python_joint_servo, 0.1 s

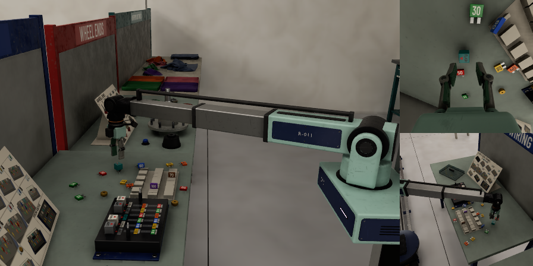R joints 29 88 258 277 0 -88 104, 921 -482 936, 1 0 -100, -74 68 -1, 42. Torso joints 710. Base. Camera 556 1092 1578, 0 -95 -32, -100 -1 2
arm.servo_j([0.506, 1.535, 0.258, 0.277, 0.001, -1.529, 1.809])
arm.gripper.move(0.042)
torso.move(0.710)
base.move(0.000, 0.000, 0.000)

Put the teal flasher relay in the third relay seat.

arm.servo_j([0.512, 1.528, 0.261, 0.280, -0.002, -1.526, 1.812])
